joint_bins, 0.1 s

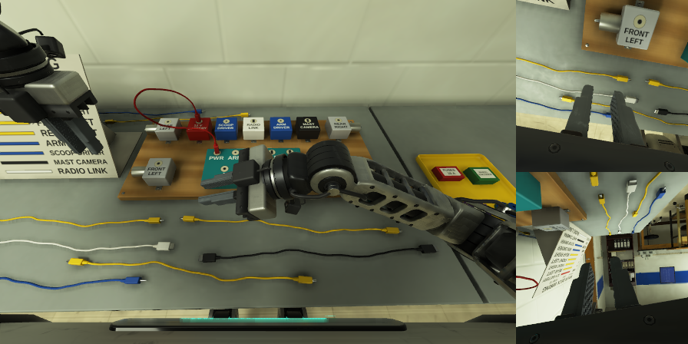R joints 39 32 -62 131 -120 47 -16, 292 90 151, 6 91 -41, -99 0 -14, 21. L joints 122 70 -114 116 106 -95 42, 359 311 200, -9 0 -100, -4 -100 0, 22. Torso joints 446. Base. Head 0 53. Camera 114 0 450, 60 0 -80, 0 -100 0

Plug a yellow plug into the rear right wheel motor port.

122 122 124 123 114 135 140 48 128 128 128 128 128 128 128 51 128 128 128 128 128 128
